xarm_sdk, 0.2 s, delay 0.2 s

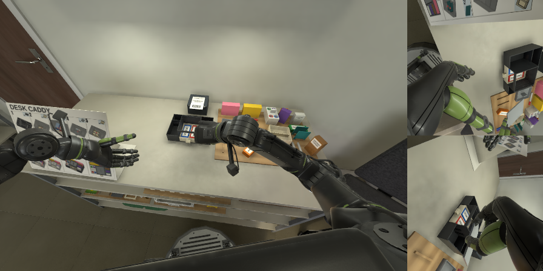R 446 -74 177, 57 -20 -79, 24 97 -8, 12, tips 15 28 124, 15 66 125, 6 45 63, -10 43 55, -22 42 51. L 428 192 205, 28 -93 -24, -11 -28 95, 96, tips 15 12 123, 21 -106 124, 4 -106 125, -13 -107 122, -28 -104 102. Base. Head -8 50. Camera 99 -9 617, 63 -9 -77, -14 -99 0
right.set_servo_cartesian([446.4, -74.2, 176.8, -174.4, 37.2, 169.5])
right.set_gripper_position(110)
right.move_thumb(15.1, 28.2, 124.1)
right.move_index(14.8, 66.3, 125.0)
right.move_middle(6.4, 44.9, 63.0)
right.move_ring(-10.2, 43.3, 55.5)
right.move_little(-21.8, 41.7, 50.7)
left.set_servo_cartesian([428.1, 191.7, 205.3, 104.1, -10.3, 14.3])
left.set_gripper_position(850)
left.move_thumb(15.0, 12.0, 123.1)
left.move_index(21.1, -105.7, 124.2)
left.move_middle(4.0, -106.2, 125.3)
left.move_ring(-12.6, -106.9, 121.5)
left.move_little(-28.1, -104.4, 102.2)
base.move(0.0, 0.0, 0.0)
head.move(-8.0, 50.1)

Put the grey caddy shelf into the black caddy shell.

right.set_servo_cartesian([417.1, 31.8, 162.0, -169.9, 46.7, 172.2])
right.set_gripper_position(0)
right.move_thumb(19.3, 62.9, 109.0)
right.move_index(21.8, 32.3, 109.0)
right.move_ring(-10.5, 42.8, 55.7)
right.move_little(-21.4, 41.7, 50.8)
left.set_servo_cartesian([427.2, 192.5, 205.7, 104.1, -10.4, 14.2])
base.move(0.0, -0.1, 0.0)
head.move(-7.9, 49.9)
